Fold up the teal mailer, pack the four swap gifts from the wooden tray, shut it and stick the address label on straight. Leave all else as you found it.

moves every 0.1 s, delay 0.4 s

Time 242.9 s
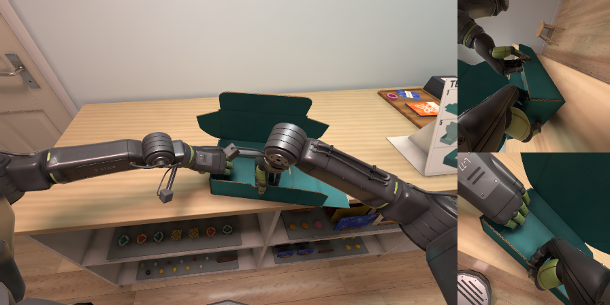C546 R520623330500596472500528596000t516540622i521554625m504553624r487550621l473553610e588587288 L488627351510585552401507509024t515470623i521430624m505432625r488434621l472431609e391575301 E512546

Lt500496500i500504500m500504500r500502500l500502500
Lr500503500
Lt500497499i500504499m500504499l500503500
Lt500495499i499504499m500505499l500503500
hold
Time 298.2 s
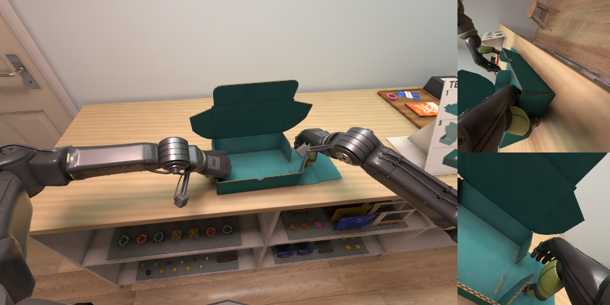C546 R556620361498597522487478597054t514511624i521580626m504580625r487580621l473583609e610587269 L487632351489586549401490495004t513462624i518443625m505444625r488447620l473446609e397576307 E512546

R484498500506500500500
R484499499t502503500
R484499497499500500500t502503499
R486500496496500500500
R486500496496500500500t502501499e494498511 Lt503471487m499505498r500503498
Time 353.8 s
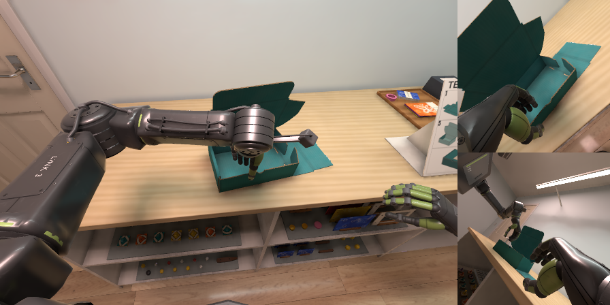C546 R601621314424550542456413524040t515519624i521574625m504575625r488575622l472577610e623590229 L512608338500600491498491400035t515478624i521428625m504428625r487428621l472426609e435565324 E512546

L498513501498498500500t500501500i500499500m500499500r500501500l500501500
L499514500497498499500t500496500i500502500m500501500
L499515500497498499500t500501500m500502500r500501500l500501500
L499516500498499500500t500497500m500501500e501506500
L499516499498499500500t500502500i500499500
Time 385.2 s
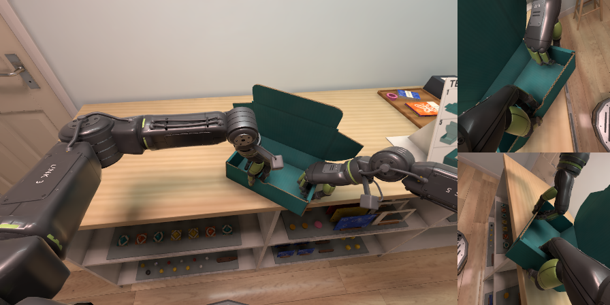C546 R557631330498600501415498553004t516539623i520558624m504558624r488558621l472559608e622566260 L516624339478596485422473443000t518463624i526446625m505453622r488454620l472449609e431571323 E512546

Rt501510497i500496499r500499500
Rt501509497m500499500l500499500
Ri500496499m500499500 Li501516493m500505497
Rt501508498
Rt501507498i500497499m500499500l500499500
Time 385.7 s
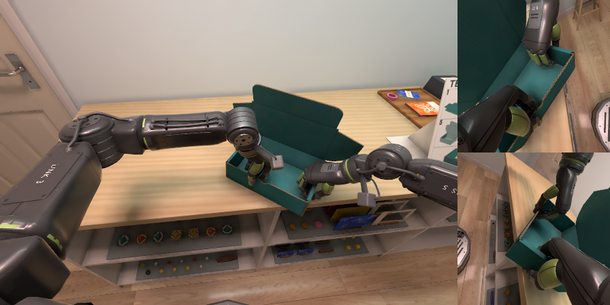C546 R557631331501600500415501552005t516538623i521558624m504558624r488558620l472560609e621565261 L516624338478596485422473444000t516462624i521446625m505451623r488454620l472449609e431571323 E512546

R499502499t500503499i500499500r500499500
R498501500t500500499i500501500m500501500r500501500l500501500
Rt500498500i500503500m500503500r500503500l500504500
R498499500t500501500i500501500m500501500r500501500l500501500
R497498500t500500499i500502500m500502500r500502500l500503500
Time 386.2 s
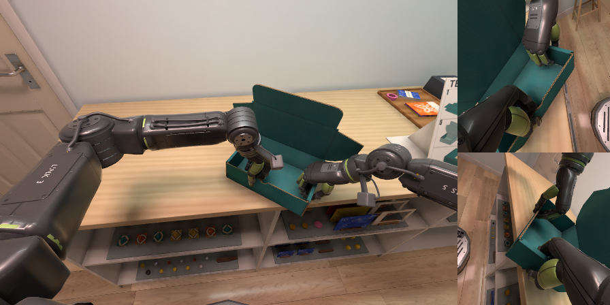C546 R557631331501600500415501552006t516538623i521558625m504559625r488558621l472559609e621565261 L516624338478596484422473444000t517462624i522446625m504452622r488454620l472449609e431571323 E512546

R497497501t500496500i500504500m500505500r500506500l500508500
Rt500494500i500505500l500508500
Rt499494501r500505501
Ri500502501
R499499499m500501500
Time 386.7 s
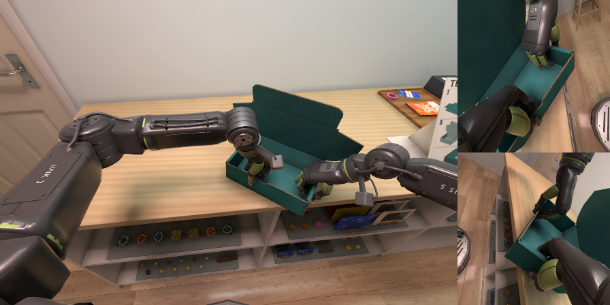C546 R556631331501600499415502553011t516534624i521560625m504560625r488560621l472561609e621565262 L516624338478596484422473444000t517462624i522447625m504452622r488454620l472449609e431571323 E512546

Rt500499500i500501500 E499499
Rt500501500 E487495
E460485
Lt498473487i498516492 E426473
E396462
E378456
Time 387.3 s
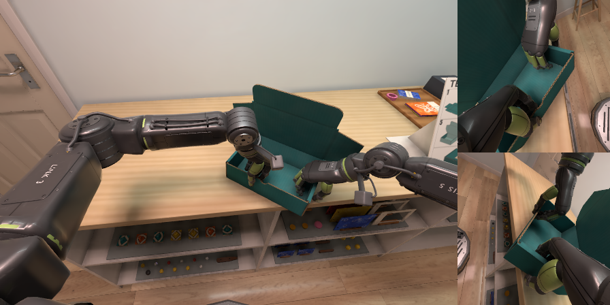C546 R556631331501600500415501553024t515527624i521566626m504566625r488567622l473569609e621565262 L516624338478596484422473444000t517462624i522447625m504452622r488454620l472449609e431571323 E511546

Lt495472487i492517492m500501500 E377455
E391460
E419470
Lt496471486i490516492
Rt499503499 Lt495471486i491517491m501501499
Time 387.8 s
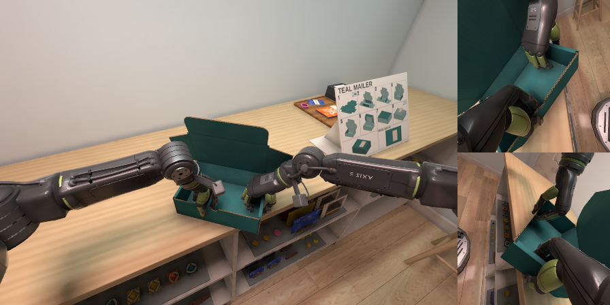C539 R520633344502600500403501522025t515526625i521566625m504566625r488567622l473569609e604568299 L480627338484596478445473421000t520463624i528446625m504454621r488454620l472449609e405573295 E493539

hold
Lt498474488i499516493m501506497
hold
hold
hold
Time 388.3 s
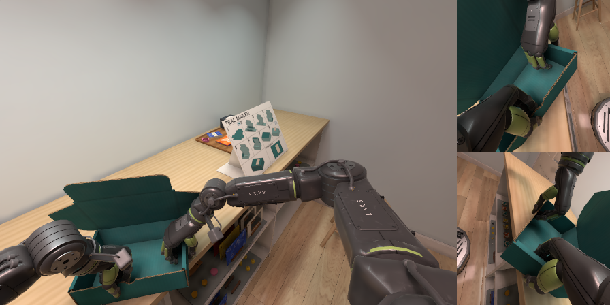C529 R464637340501600501403501474025t515526625i521566625m504566625r488567622l473569609e559571340 L432630316496596473487473404000t517462623i521446625m504451623r488454620l472449609e385577244 E465529

R501488498499500502500t499501499i500502500m500502500r500502500l500501500
R502478498498500505500t499499499i500503500m500503500r500503500l500503500
R504474496498501507500 Lm500507496
R505474495498501507500t500497500i500502500m500503500r500503500l500503500
R507471494498501509500
R509469494497502511500t501497501i500502500r500502500l500502500
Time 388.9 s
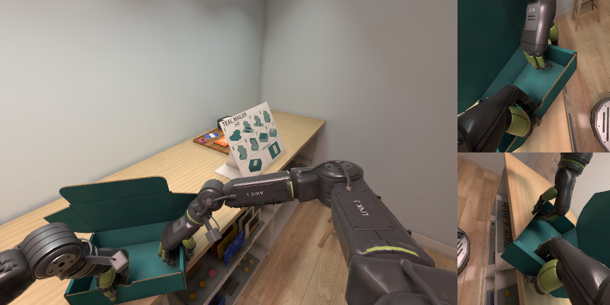C529 R464635340500600500404500474025t515526624i521567625m504567625r488567622l473569609e559571340 L432630316497596473488473405000t517462623i523446625m505451623r488454620l472449609e385577243 E464529

R511470492497502512500
R511474491497502512500t500498500i500502500m500501500r500501500 Lm500508495
R511480492498504512500t500499500r500501500l500501500
R511485495499506512500t500499500m500502500r500501500l500501500
R513488498500506512500
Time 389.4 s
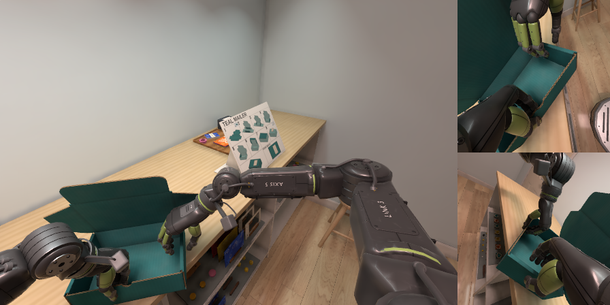C529 R466620338484599496404483476032t515523624i521570625m504571625r488571622l473573609e571569337 L432630316497596473488473404000t517462623i523446625m505451623r488454620l472449609e385577243 E464529

R514489501500506512500t500499500i500501500r500501500l500501500
R515490503500507513500
R516490505500507513500t500498500i500502500m500501500r500502500l500502500 Lm501508494
R518491507500506512500t500499500i500501500
R519492510500506512500t500499500i500501500m500501500
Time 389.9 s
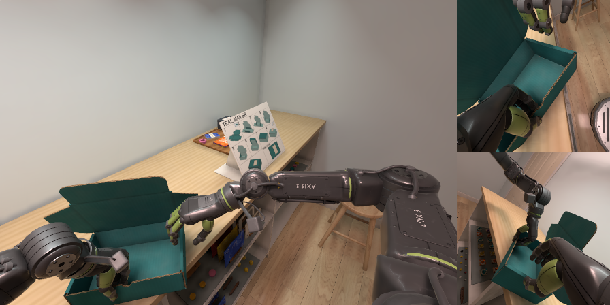C529 R472609335461592496409461484036t515521624i521572625m504572625r488573622l473575609e585568328 L431630316497596473488473404000t517462623i523446625m504452623r488454620l472449609e385577243 E464529

R519493511500505511500t500499500 Li497515493m498508495
R518493512500505510500
R518493513500505510500t500499500i500501500m500501500r500501500l500501500
R521493516501506512500
R525494519501507513500t500499500i500501500m500502500r500501500l500501500 Lm498509494
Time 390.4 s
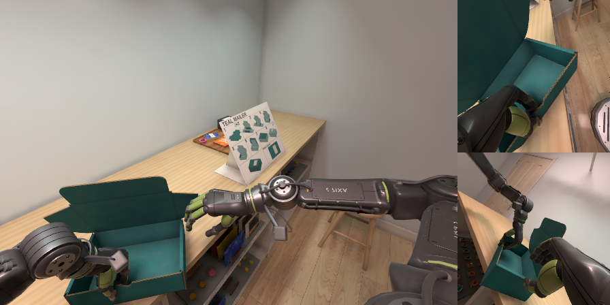C529 R481604339440580502420440495039t515520624i521574625m504574625r488575622l473577609e598566317 L431630316497596473488473404000t518462624i523447625m508450623r488454620l472449609e385577243 E464529

R526495522500507513500
R526496525500507512500t500498500i500501500r500501500l500501500
R527498527501507512500 Lm502508496
R528500528501507513500i500502500m500501500r500502500l500502500
R528500529500507513500i500501500r500501500
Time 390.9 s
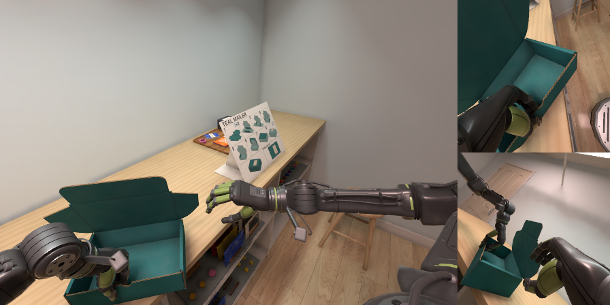C529 R492601348425566510434425503041t515519624i521575625m504575625r488576622l473577609e604561310 L431630316497596473488473404000t517462623i523447625m505451622r488454620l472449609e384577243 E464529

R522500524500505510500 Lm499508495
R511499511
R502499501
Lm501509495
hold
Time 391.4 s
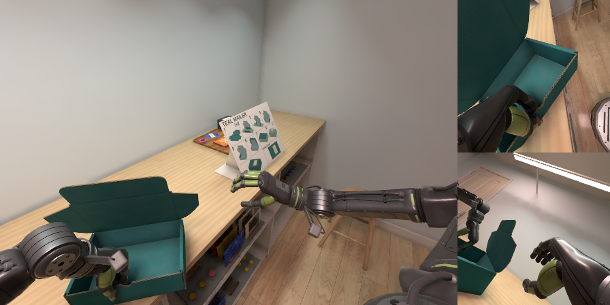C529 R507599365414546521455411510044t514517624i521577625m504577625r488577622l473579609e604561309 L431630316496596473488473404000t518463624i523447625m507452622r488454620l472449609e384577243 E464529

hold
L499500498
L498498499
L498497500
L499497500499499500500t497473488m502509494
L500497501500495500500
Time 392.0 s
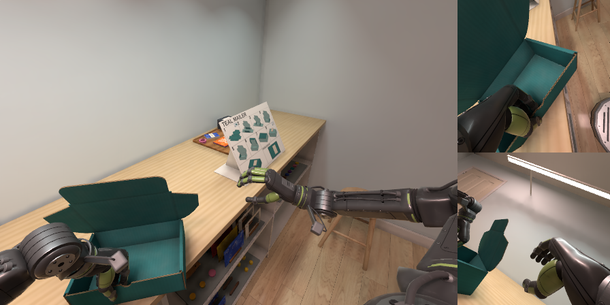C529 R510599368412543523459410511044t514517624i521577625m504577625r488577622l473580609e604562310 L431630316497596473488473404000t517463624i523447625m503453621r488454620l472449609e384577243 E464529

L500498503500492500500
L500499504500490500500
L500499505500489500500
L501498506500489500500
L501498507500489500500
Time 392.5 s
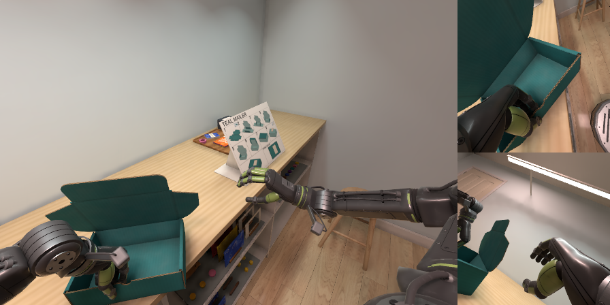C529 R510599368412543523459410511044t514517624i521577625m504577625r488577622l473580609e604562310 L431630317498596473493473404000t517463624i523447625m504452621r488454620l472449609e385577244 E464529

L501499508500489500500
L502499508501489500500
L503499508501488500500
L503499507500488500500
L504499506500489500500e509496511
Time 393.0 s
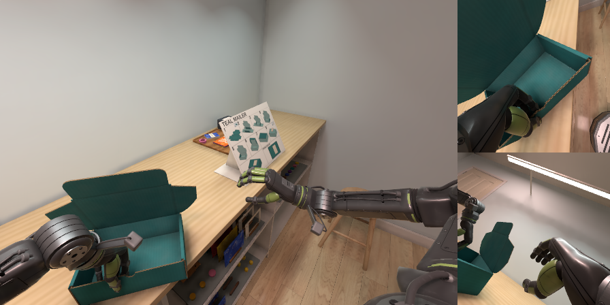C529 R510599368412543523459410511044t514517624i521577625m504577625r488577622l473580609e604562310 L432629321503596473512473404000t516463624i523449624m504452622r488454620l472449609e387577247 E464529

L504499506500489500500t497473488i497512495m501511493r501502499
L504498506501489500500
L505499505501490500500
L505499506500490500500
L505499506500490500500i498510495m500511493r500503498
